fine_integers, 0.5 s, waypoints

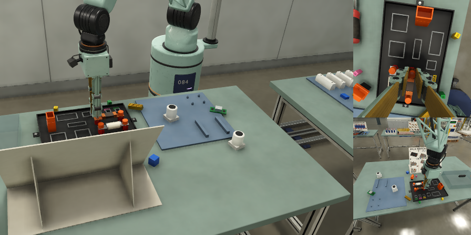R 555 -569 875, 1 1 -100, -100 0 -1, 20. Base. Camera 1671 -790 1617, -74 37 -56, 38 92 10
55493,-56928,87498,-22149,22175,-1,1954,0,0,0

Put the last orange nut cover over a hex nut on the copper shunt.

55493,-56928,86098,-22160,22177,-42,0,0,-13,-2
